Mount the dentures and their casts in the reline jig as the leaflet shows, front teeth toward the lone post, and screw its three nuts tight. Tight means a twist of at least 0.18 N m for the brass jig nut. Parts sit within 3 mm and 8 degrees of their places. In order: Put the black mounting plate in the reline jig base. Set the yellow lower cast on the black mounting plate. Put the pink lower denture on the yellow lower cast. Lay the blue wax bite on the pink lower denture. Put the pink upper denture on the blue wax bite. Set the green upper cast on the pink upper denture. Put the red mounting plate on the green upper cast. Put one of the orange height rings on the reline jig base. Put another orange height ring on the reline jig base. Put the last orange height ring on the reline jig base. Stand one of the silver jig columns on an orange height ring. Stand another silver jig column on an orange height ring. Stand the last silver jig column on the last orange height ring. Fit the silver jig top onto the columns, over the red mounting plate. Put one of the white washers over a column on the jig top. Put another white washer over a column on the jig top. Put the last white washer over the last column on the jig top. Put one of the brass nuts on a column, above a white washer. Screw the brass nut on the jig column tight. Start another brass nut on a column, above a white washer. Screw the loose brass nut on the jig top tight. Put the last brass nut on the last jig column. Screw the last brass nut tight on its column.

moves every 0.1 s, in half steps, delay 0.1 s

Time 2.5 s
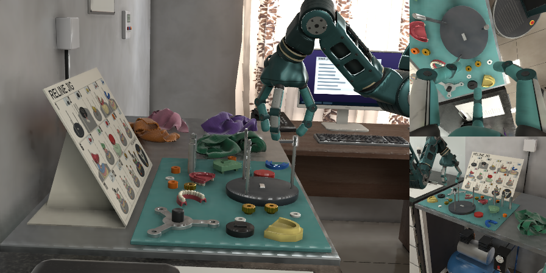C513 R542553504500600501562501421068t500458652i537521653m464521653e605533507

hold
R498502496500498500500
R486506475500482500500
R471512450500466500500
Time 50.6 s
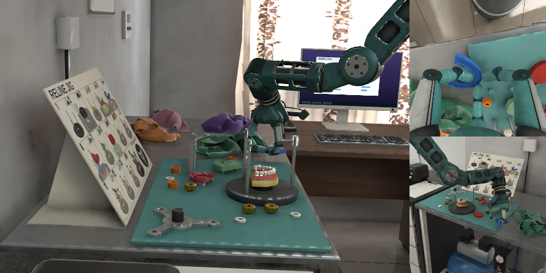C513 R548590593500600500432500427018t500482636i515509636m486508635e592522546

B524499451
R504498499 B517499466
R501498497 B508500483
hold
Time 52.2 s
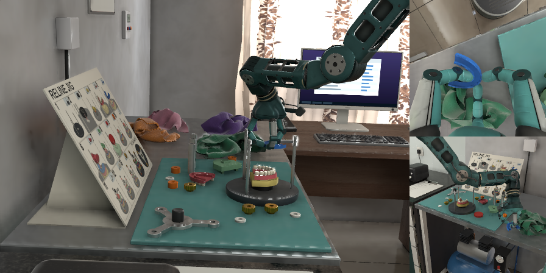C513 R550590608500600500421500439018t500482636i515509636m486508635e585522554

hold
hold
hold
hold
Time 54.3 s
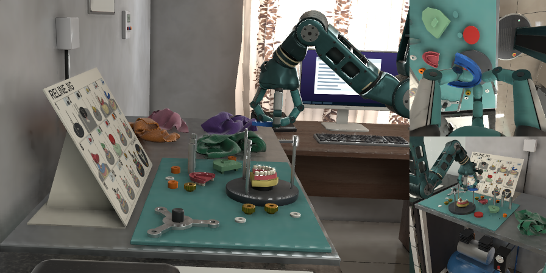C513 R544559535500600502583501445017t500482636i515508636m486508635e615536523

R495580450496460500500i494495496
R498574468496476500500i494495496
R500544484i494495495
R500516494i494495495
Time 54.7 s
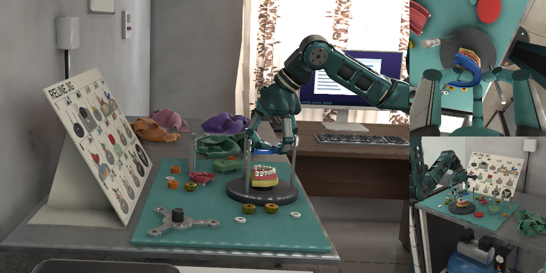C513 R543573523501600501597500474017t500482636i515508636m486508635e622537523

Ri494495495
Ri494495496
R500500500i494495496
Ri494495496
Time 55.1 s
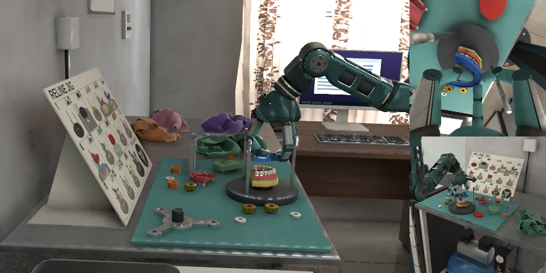C513 R543575523500600501597500475017t500482636i515508636m486508635e623537523

R500506500500492500500i494495495
R500518500500482500500i494495495
R500526500500482500500i494495495
R500526500500490500500i494495496
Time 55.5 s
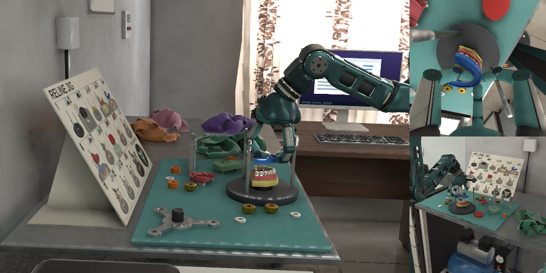C513 R543577522500600500598500481017t500482636i515508636m486508635e624536523

R500520500i494495496
R500514500i494495496
R500508500i494495495
Ri494495495
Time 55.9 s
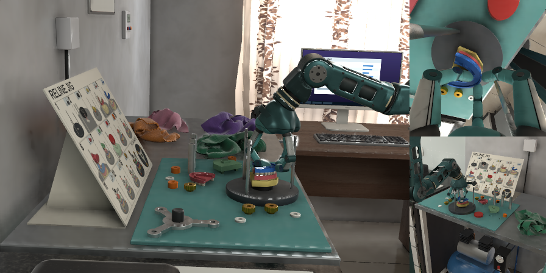C513 R543581522500600500599500486017t500482636i515508636m486508635e625536523

Ri494495495m504497497
Ri494495495m504497497
Ri494495495m504497497
Ri494495495m504497497
Ri494495495m504497497
R502500498i494495495m504497497
Ri494494495m504497497
Ri494494495m504497497
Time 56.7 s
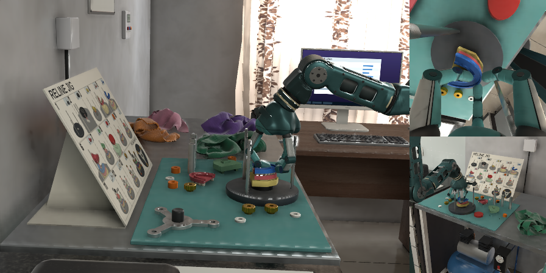C513 R543582522500600501599500486017t500482636i515508636m486508635e625536523

Ri494494495m504497497
Ri494494495m504497497
Rt500504498i496496497m503498498
Rt500501499i498499499m501499499
Rt500499500i501500500m499500500
Rt500498500i501501500m499501500
Rt500498500i502501500m498501500
Rt500497500i503502500m497502500
Rt500494500i506503500m494503500
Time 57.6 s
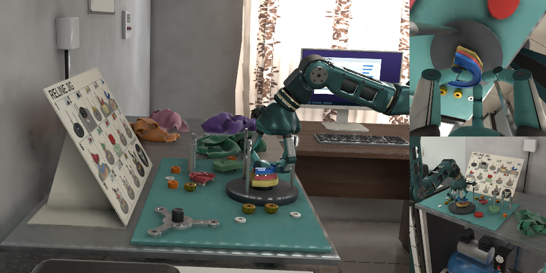C513 R543582522500600500599500486020t500480636i516509636m485509635e626536523

Rt500494500i506504500m493504501
hold
hold
hold
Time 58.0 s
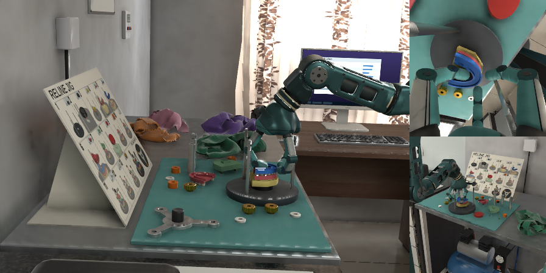C513 R543582522500600500599500486033t500474636i521512636m479512636e626536523

hold
R498494502
R490468504500508500500
R480436508500516500500
R468414516500528500500
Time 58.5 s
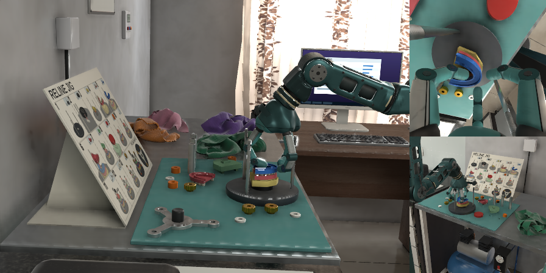C513 R543579523500600500599500484035t500473636i522513636m478513636e624536523

R456408523500542500500
R438418529500558500500
R424434535500570498500
R415446541500578498500
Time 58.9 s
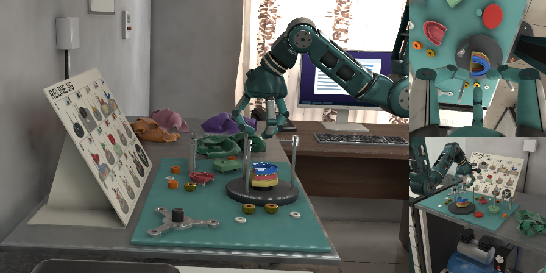C513 R533561527499600500589501455035t500473636i522513636m478513636e607535522

R411452543502582500500
R409454545502582500500
R411458545500580500500
R413466543500582500500
